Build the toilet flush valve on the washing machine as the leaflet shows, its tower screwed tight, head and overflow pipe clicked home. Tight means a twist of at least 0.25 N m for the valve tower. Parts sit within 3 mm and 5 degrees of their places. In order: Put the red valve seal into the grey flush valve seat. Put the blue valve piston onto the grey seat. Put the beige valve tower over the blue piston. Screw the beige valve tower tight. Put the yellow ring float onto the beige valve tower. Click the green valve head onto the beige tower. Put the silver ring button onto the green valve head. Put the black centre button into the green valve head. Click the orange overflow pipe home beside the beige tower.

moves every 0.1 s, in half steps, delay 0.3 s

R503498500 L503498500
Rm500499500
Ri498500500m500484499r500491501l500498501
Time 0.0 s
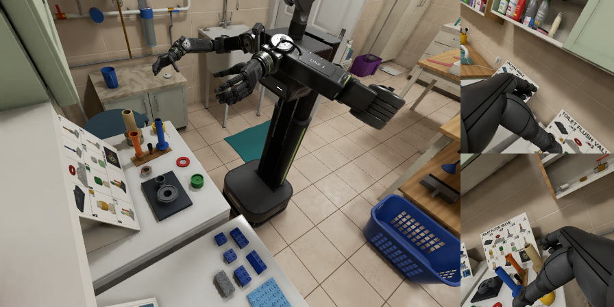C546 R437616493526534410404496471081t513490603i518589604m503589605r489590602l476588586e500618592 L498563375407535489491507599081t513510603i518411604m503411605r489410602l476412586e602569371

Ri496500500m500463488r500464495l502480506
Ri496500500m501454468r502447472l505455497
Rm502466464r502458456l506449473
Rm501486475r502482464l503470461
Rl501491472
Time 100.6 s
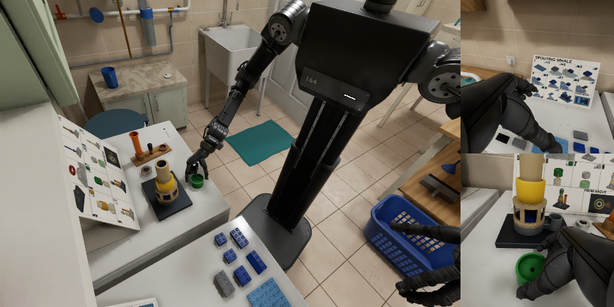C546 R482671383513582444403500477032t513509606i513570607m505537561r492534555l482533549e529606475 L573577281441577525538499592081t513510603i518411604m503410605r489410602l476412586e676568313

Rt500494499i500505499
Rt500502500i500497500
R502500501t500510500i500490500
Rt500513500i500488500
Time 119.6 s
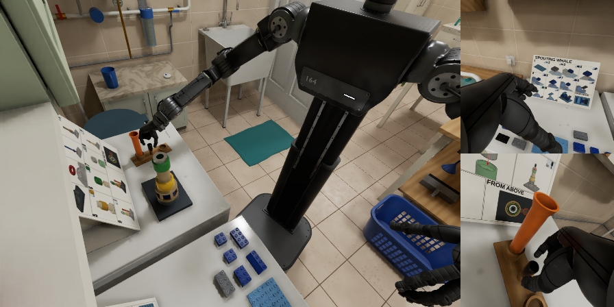C546 R428663419496598483402500518017t513519605i513559606m505536563r492534556l482533550e504594472 L572577281441577525538499592081t513510603i518411604m503410605r489410602l476412586e676568313

Rt501511496i502489496m500500497r500500497l501500498
Rt501513496i502488496
R502496501m500500497r500500497l501500498
R500480500m500500497l501500498
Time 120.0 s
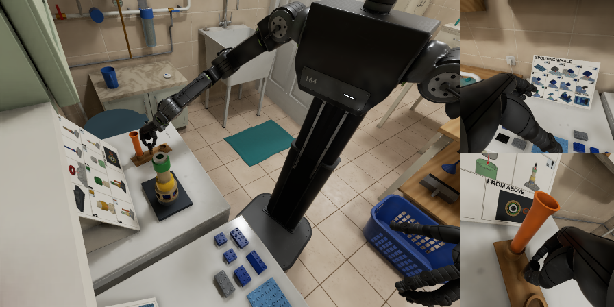C546 R428663419496598483402500518007t513525604i513553605m505536562r492534555l482533550e504594472 L572577281441577525538499592081t513510603i518411604m503410605r489410602l476412586e676568313

R502460501r500500498
R504438501500498500500m500500497r500500498l500500498e484464528
R510420501500494500500
R517402496500486500500m500500497r500500498l500500498
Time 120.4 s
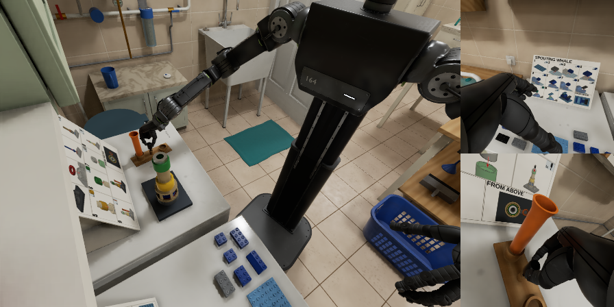C546 R428661419496598482402499518006t513526604i514553605m505537558r492534552l483533547e504593473 L572577281441577525538499592081t513510603i518411604m503410605r489410602l476412586e676568313

R524390487501476498500
R528386476501466498500
R530388465501460498500m500501499r500501498l500501499
R526392454500456500500e465408520
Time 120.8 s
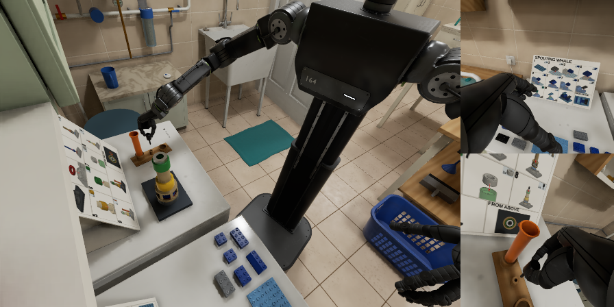C546 R430646418497598482401499513006t513526604i514553605m505537555r492533550l482533545e501585479 L572577281441577525538499592081t513510603i518411604m503410605r489410602l476412586e676568313

R521398444498456499500e462414505
R517404433500456497500
R515412423500456497500
R515422416500456500500
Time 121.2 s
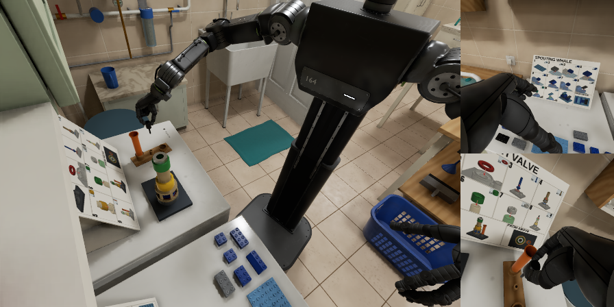C546 R435624410501599483401499485006t513526604i514553605m505538553r492534548l482534544e494566486 L572577281441577525538499592081t513510603i518411604m503410605r489410602l476412586e676568313

R518430410500458500500
R526442404498458499500
R534452401498456499500
R542466400497456500500
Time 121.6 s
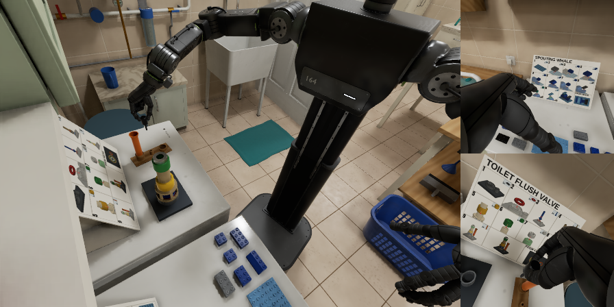C546 R438610395506599485408500460006t513526604i514553605m505538553r492534548l482534544e488562480 L572577281441577525538499593081t513510603i518411604m503410605r489410602l476412586e676568313

R550476403499456502500
R560486410500460500500
R567492418498464499500
R562500435497474500500
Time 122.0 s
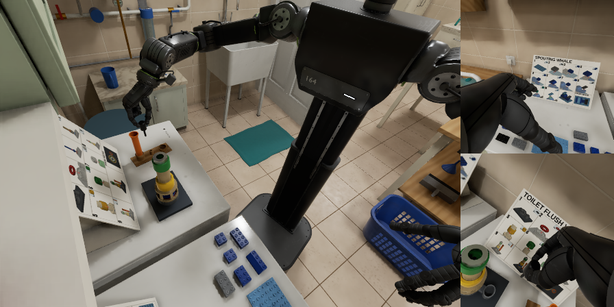C546 R445603377511599487423500436006t513526604i514552605m505538553r492534548l482534544e484572468 L572577281441577525538499593081t513510603i518411604m503410605r489410602l476412586e676568313

R551504454497486500500
R531504476t502511497m500500499r499501499l500501499
R515502492
hold
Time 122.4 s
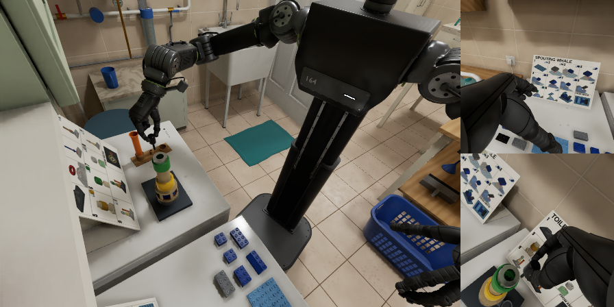C546 R455603365513599489435500424006t513526604i514552605m505538553r492534548l482534544e483576460 L572577281441577525538499593081t513510603i518411604m503410605r489410602l476412586e676568313

hold
hold
hold
hold
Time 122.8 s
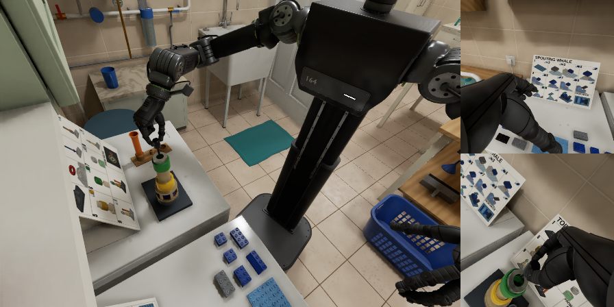C546 R457603363513599489436500424006t513526604i514552605m505538552r491535547l482535543e483578457 L572577281441577525538499592081t513510603i518411604m503410605r489410602l476412586e676568313

hold
hold
R502500504
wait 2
R502498501
hold
R502506501
R502520504
R502532504
R500536503
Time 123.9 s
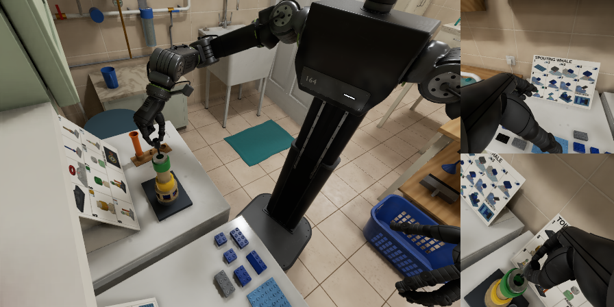C546 R457604363513599489436500424006t513526604i514552605m505538552r491535547l482535543e483578458 L572577281441577525538499592081t513510603i518411604m503410605r489410602l476412586e676568313

R502530501
R502516501
hold
hold
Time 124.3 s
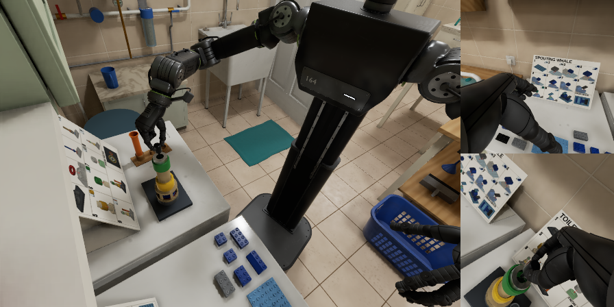C546 R457610363513599489436500423006t513526604i514552605m505538552r491535547l482535543e485580458 L572577281441577525538499592081t513510603i518411604m503410605r489410602l476412586e676568313

hold
R502502501
R502506501
R503510503
R502512504
R502512504
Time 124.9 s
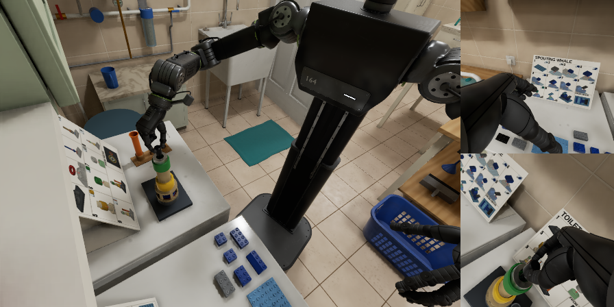C546 R457611363513599489436500424006t513526604i514552605m505538552r491535547l482535543e485581458 L572577281441577525538499592081t513510603i518411604m503410605r489410602l476412586e676568313

R500512503
R502512501
R502512501
R502512501
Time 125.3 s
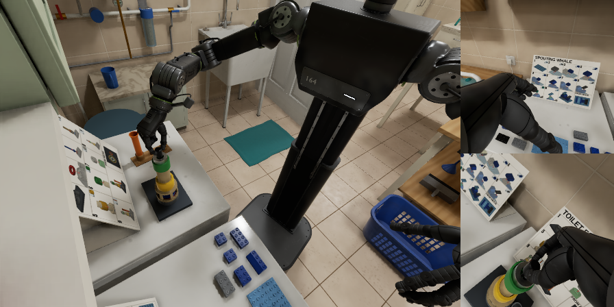C546 R457613363513599489436500424006t513526604i514552605m505538552r491535547l482535543e486581459 L572577281441577525538499592081t513510603i518411604m503410605r489410602l476412586e676568313

R500512503
R500514503
R502514504
R502512504
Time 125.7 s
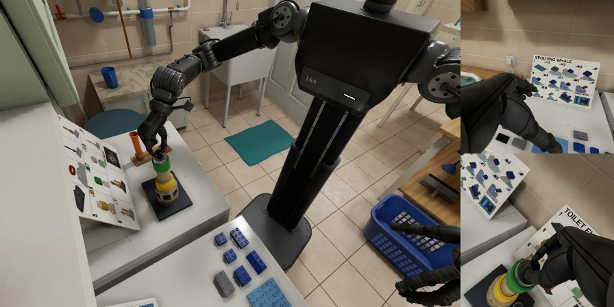C546 R457616363513599489436500424006t513526604i514552605m505538552r491535547l482535543e486582459 L572577281441577525538499592081t513510603i518411604m503410605r489410602l476412586e676568313

hold
R502498501
hold
hold
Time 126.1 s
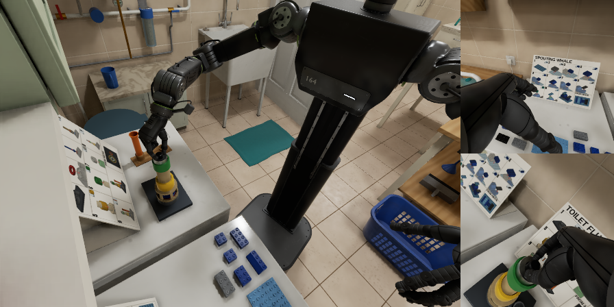C546 R457618363513598488436499424006t513526604i514552605m505538552r491535547l482535543e487583459 L572577281441577525538499592081t513510603i518411604m503410605r489410602l476412586e676568313

hold
hold
hold
Rt502511497i501490497r500501500
R500496503t501505499i500495499
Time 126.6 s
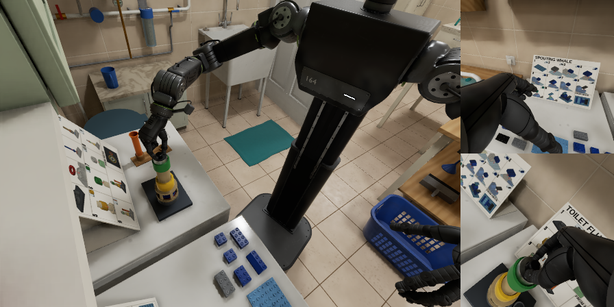C546 R457618363513599489436500424006t513526604i514552605m505538552r491535547l482535543e487583459 L572577281441577525538499592081t513510603i518411604m503410605r489410602l476412586e676568313

Rt500499500i500501500r500499500
R502494501r500499500
R502478501t500498500i501501500
R500458503t500498500i500502500
R494444510498502499500t500496500i500504500
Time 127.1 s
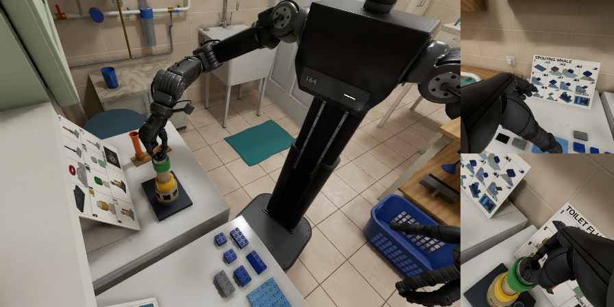C546 R457617363513599489436500424008t513525604i513554605m505538552r491535547l482535543e487583459 L572577281441577525538499592081t513510603i518411604m503410605r489410602l476412586e676568313

R482440521497508495500t500491500i500509500m500499504r500499502l500500502
R459454546491516489500t499486500i499514500m500500505r500499505l500499502
R435472571486524486500t499488500i499513500m500500505r500499504l501498505
R421494588483530483500m500500505l500499503
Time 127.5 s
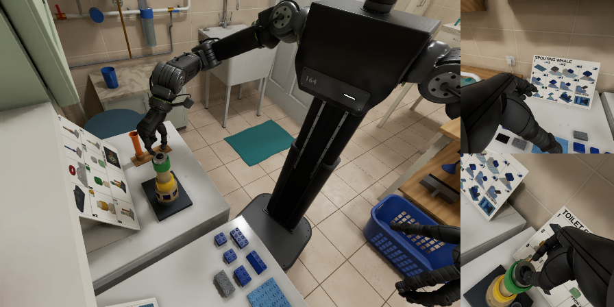C546 R457612364513598488435500424012t513522604i514556605m505538552r491535547l482535543e485581459 L572577281441577525538499592081t513510603i518411604m503410605r489410602l476412586e676568313

R416510594482534485500m500500505r500501503
R417526595480536486500r500501503l500500501
R423536592480536486500m500500502l501500501
R427544590481538489500r500500502l501500501
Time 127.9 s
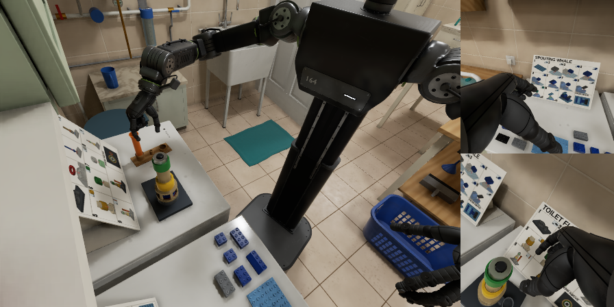C546 R447606374519596479426500433033t512509605i513571605m505537559r491533551l482533547e485574468 L572577281441577525538499592081t513510603i518411604m503410605r489410602l476412586e676568313

R433554590481538489500l500500501
R438564589481538492500l500500501
R446574586480538493500l500500501
R458584575481538495500
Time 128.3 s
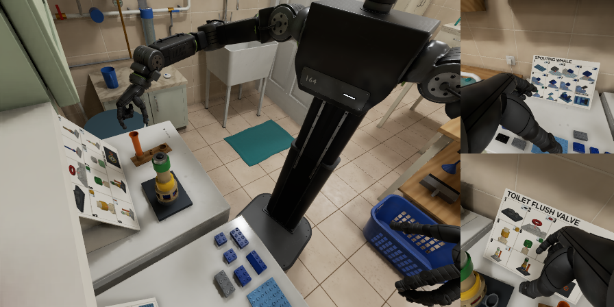C546 R432611390521590462412500452034t512507604i513572605m505537562r492534555l482533548e489570478 L572577281441577525538499592081t513510603i518411604m503410605r489410602l476412586e676568313

R469590565484536497500
R483582546488526498500l501500501
R494568529494516500500
R501542511
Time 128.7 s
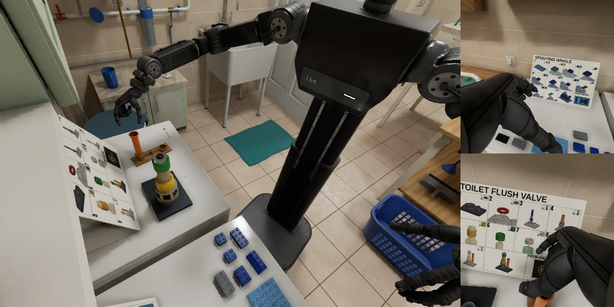C546 R421624405515583446404500474034t512507604i513572605m505537562r492534555l482533549e495575481 L572577281441577525538499592081t513510603i518411604m503410605r489410602l476412586e676568313

R502520504
hold
hold
hold
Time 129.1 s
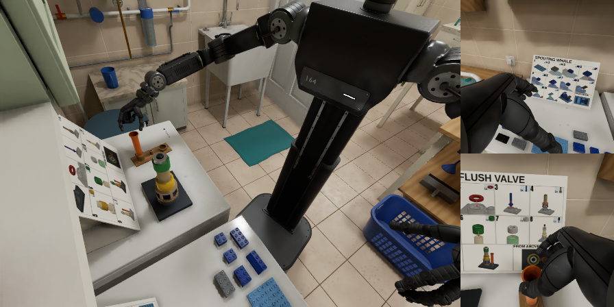C546 R418637411508580441401500486034t512507604i513572605m505537562r492534555l482533550e499583479 L572577281441577525538499592081t513510603i518411604m503410605r489410602l476412586e676568313

hold
hold
R503498500
R503496500
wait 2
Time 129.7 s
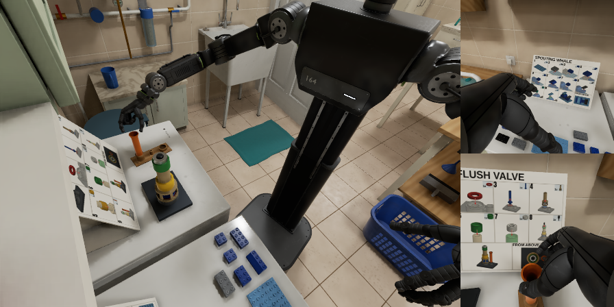C546 R418637411508580441401500486034t512507604i513572605m505537562r492534555l482533550e499583479 L572577281441577525538499592081t513510603i518411604m503410605r489410602l476412586e676568313

hold
R503512500
R504524501
R504536501
R503540503
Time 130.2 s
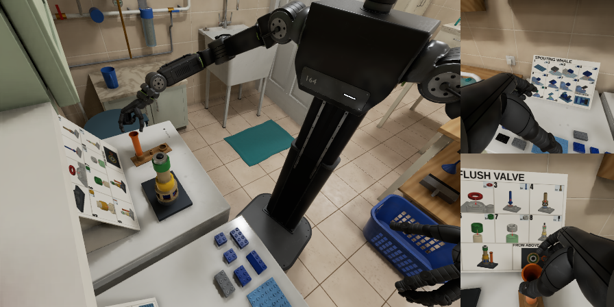C546 R418637411508580441401500486034t512507604i513572605m505537562r492534555l482533550e499583479 L572577281441577525538499592081t513510603i518411604m503410605r489410602l476412586e676568313

R502536501
R503532500
R503518500
hold
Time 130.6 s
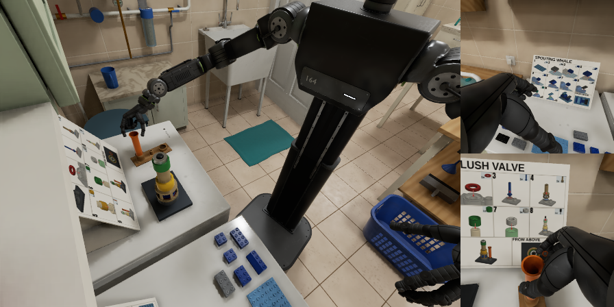C546 R419644411508580441401500486034t512507604i513572605m505537562r492534555l482533550e500586477 L572577281441577525538499593081t513510603i518411604m503410605r489410602l476412586e676568313

hold
hold
R500500503t500505500i500495500
Rt500511500i500489500
Rt500512500i500488500
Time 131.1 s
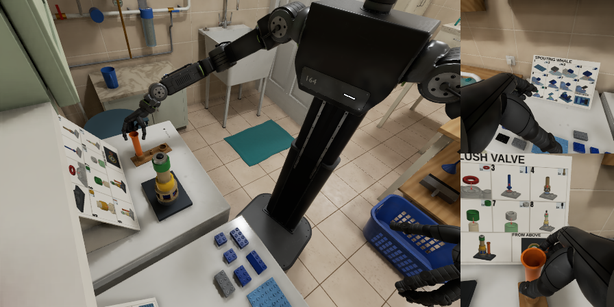C546 R419647411508580441401500486034t512507604i513572605m505537562r492534555l482533550e500589474 L572577281441577525538499592081t513510603i518411604m503410605r489410602l476412586e676568313

Rt500510500i500488500
Rt500510500i500492500
Rt500503500i500494500
Ri500496499
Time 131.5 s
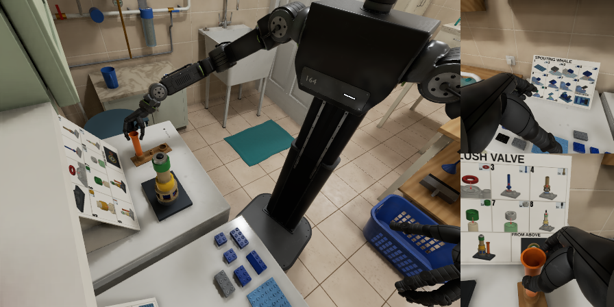C546 R419647411508580441401500486018t512518605i513560606m505537562r492534555l482533550e500589474 L572577281441577525538499592081t513510603i518411604m503410605r489410602l476412586e676568313

Rt501507498i502489497m500500498r500500499l500500499
Rt502515496i503485495m500500497r500500497l500500498
R502496501t502517495i503484495
R502480501t502518495i502483495m500500497l501500498
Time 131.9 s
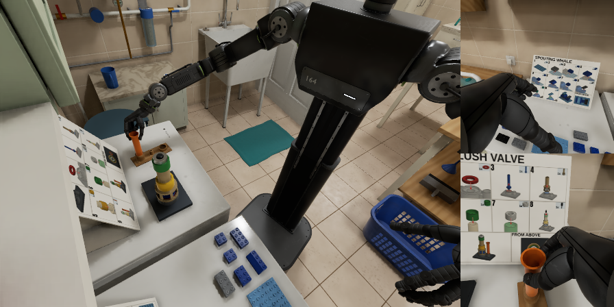C546 R419647411508580441401500486013t512520605i513556606m506537562r492534555l482533550e500589474 L572577281441577525538499592081t513510603i518411604m503410605r489410602l476412586e676568313

R503462500r500500498l501500498
R504450498m500500497r500500498
R506446492t502517495r500500498l500500498
R516448477
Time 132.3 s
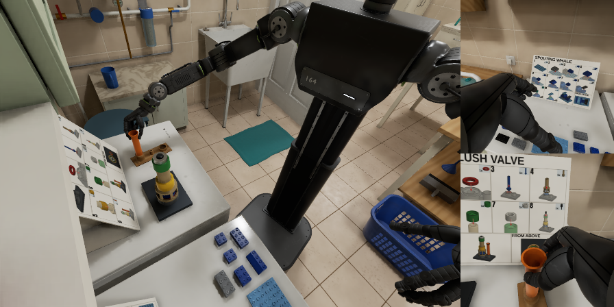C546 R418646411508580441401500486011t513522604i514554606m506537558r492534553l483533548e500588475 L572577281441577525538499592081t513510603i518411604m503410605r489410602l476412586e676568313

R532450459498498499500m500500498r500500498l500500498
R553456437498492499500
R568458422498488499500
R580470413500486500500m500500498r500501498l500501499
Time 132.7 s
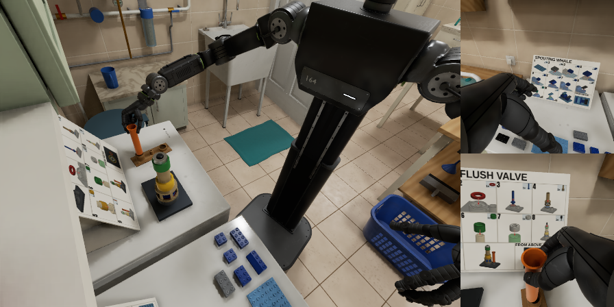C546 R420636409508580441401500486011t513522604i513554606m506537556r492534550l482533545e499583479 L572577281441577525538499592081t513510603i518411604m503410605r489410602l476412586e676568313

R585484412500486500500
R585502415498492499500
R579514418498500499500
R565520432497508500500
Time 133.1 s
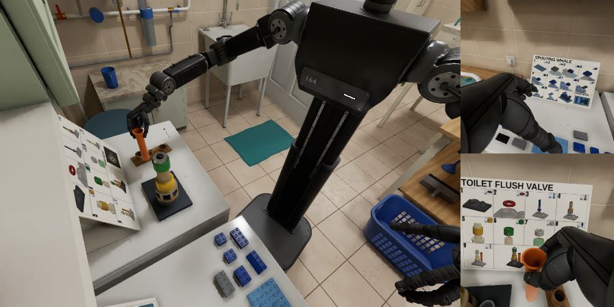C546 R432630394512580442402500480011t513522604i513554606m506537554r492534548l482534544e501584480 L572577281441577525538499593081t513510603i518411604m503410605r489410602l476412586e676568313

R547520448499510502500
R527512471
R512506489498504499500
hold
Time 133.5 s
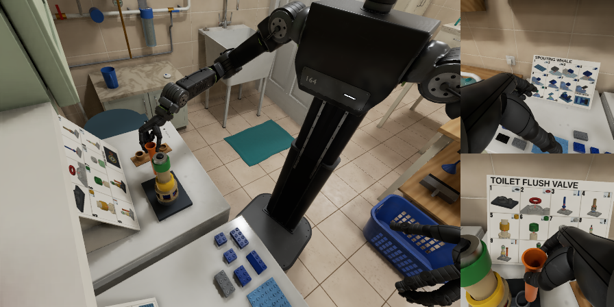C546 R446633380512580441402500480011t513522604i513554606m506537553r492535548l482534544e506595473 L572577281441577525538499593081t513510603i518411604m503410605r489410602l476412586e676568313

hold
R500500503500500500500
R502498501
R500500500502500501500
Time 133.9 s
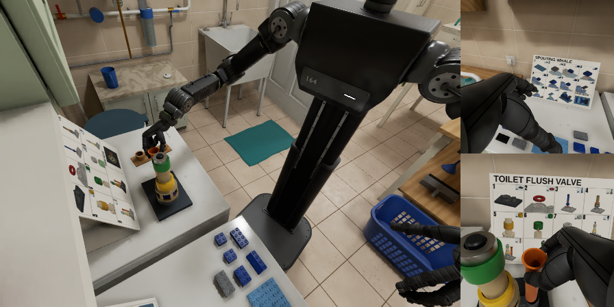C546 R448634377511580441401500483011t513522604i513554606m506537553r492535548l482534544e509600470 L572577281441577525538499592081t513510603i518411604m503410605r489410602l476412586e676568313

R497502497
R495504496503500503500
R495506496
R497510497503500503500
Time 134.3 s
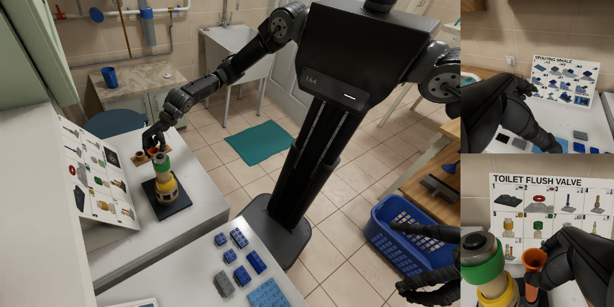C546 R447634377510580441401500483011t513522604i513554606m506537553r492535548l482534544e509600469 L572577281441577525538499592081t513510603i518411604m503410605r489410602l476412586e676568313

R498512499
R500512500
R502510501
R502512501
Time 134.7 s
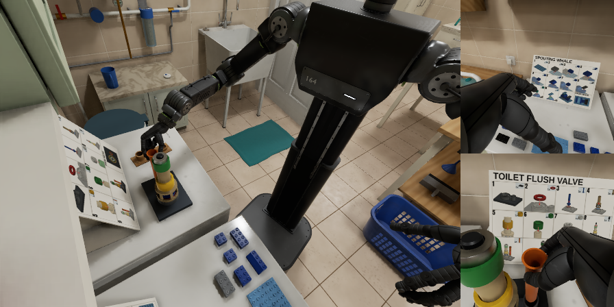C546 R446636376509581442401499483011t513522604i513554606m506537553r492535548l482534544e509600468 L572577281441577525538499593081t513510603i518411604m503410605r489410602l476412586e676568313

R502516501
R500520503
R499520502
R500522503
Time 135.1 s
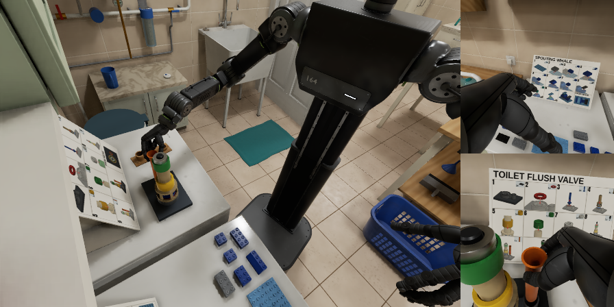C546 R447637376509581442401499483010t514523604i513554606m506537553r492535548l482534544e509601467 L573577281441577525538500592081t513510603i518411604m503410605r489410602l476412586e676568313

R500522503
R502522504t498515495i502485494m500501500r500501499l500501499
R500518503t497516495i501486495m500501500
R500520503
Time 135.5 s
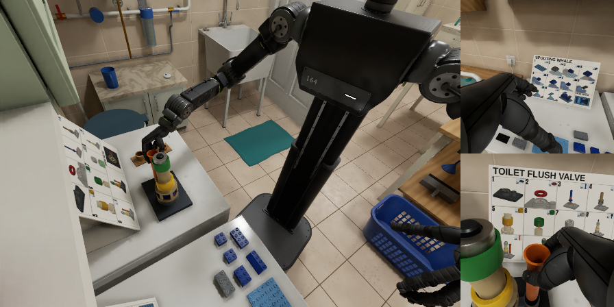C546 R447640376509581442401499483007t516524604i514551605m506537553r492535548l482534544e510602467 L573577281441577525538499593081t513510603i518411604m503410605r489410602l476412586e676568313

hold
R499516504t495515496r499501500
hold
hold
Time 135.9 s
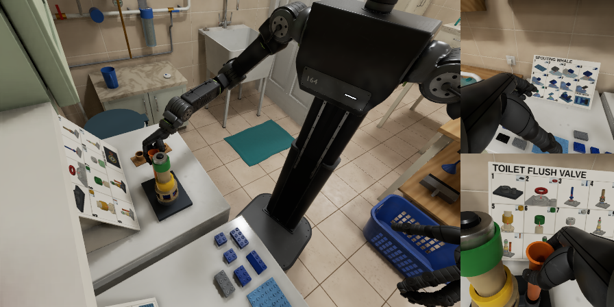C546 R447641376509581442401499483007t517524604i513549604m506538551r492536547l482535543e510602466 L573577281441577525538500593081t513510603i518411604m503410605r489410602l476412586e676568313

hold
R500512506
R500514506t493515495i502489496
hold
hold
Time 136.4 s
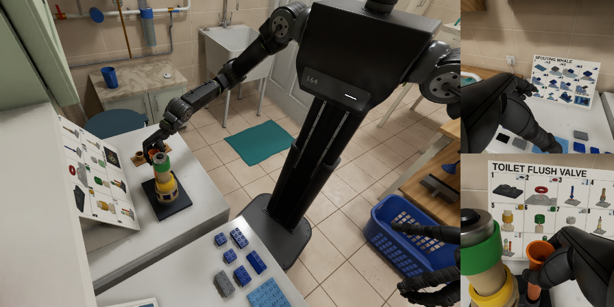C546 R447642376509581442401499483007t517524604i513548604m506538551r491536547l482535543e511602466 L573577281441577525538499592081t513510603i518411604m503410605r489410602l476412586e676568313

hold
R497514503
R497518503
hold
R498516506t492515495
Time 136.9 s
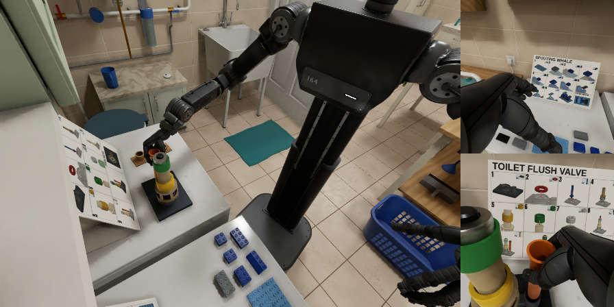C546 R447642376509581442401499483006t517525604i514548604m506538551r491536547l482535543e511602466 L573577281441577525538500592081t513510603i518411604m503410605r489410602l476412586e676568313

hold
hold
hold
R498518506
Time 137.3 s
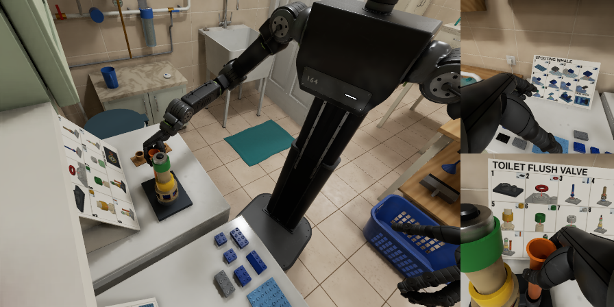C546 R447643376509581442401499483006t517525604i514548604m505538551r491536547l482535543e511603466 L573577280441577525538499593081t513510603i518411604m503410605r489410602l476412586e676568313

R498524506t491515495
R498524506
hold
Rt498515495i502489495
